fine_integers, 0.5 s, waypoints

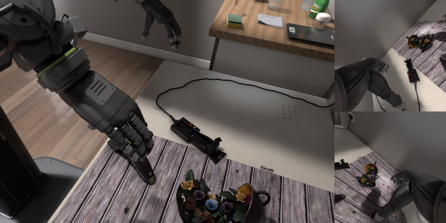R 556 -79 339, 0 5 -100, 100 -2 0, 81, tips 13 -10 103, 18 89 104, 3 89 105, -11 90 102, -24 88 86. L 480 294 310, 2 1 -100, -100 7 -2, 81, tips 13 10 103, 18 -89 104, 3 -90 105, -11 -90 102, -24 -88 86. Camera 690 -278 617, -20 69 -69, 94 34 6
55602,-7899,33907,-22189,-21711,-622,8060,1256,-1027,10332,1774,8899,10427,331,8948,10526,-1054,8991,10218,-2362,8787,8575,48031,29413,31013,-21233,22820,-85,8060,1263,1035,10330,1773,-8906,10425,337,-8955,10524,-1054,-9011,10210,-2367,-8788,8574

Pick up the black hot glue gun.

49418,-7961,28943,-21449,-16897,-5039,8060,1253,-1026,10332,1776,8898,10428,330,8947,10526,-1056,8989,10218,-2362,8785,8576,45732,23587,28105,-12950,26223,-761,8060,1263,1035,10330,1774,-8906,10425,337,-8955,10524,-1054,-9011,10210,-2367,-8788,8574
